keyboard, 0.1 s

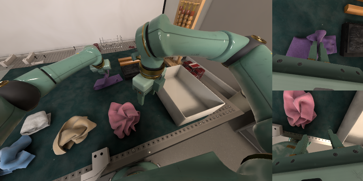R 43 290 214, 0 100 1, 69 -1 72, 59. L -213 404 510, -2 88 48, 98 -8 19, 6. Base. Camera 1289, 0 76 65, 100 0 0

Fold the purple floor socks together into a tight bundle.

R> s2 L> d6 f11 q1 x1
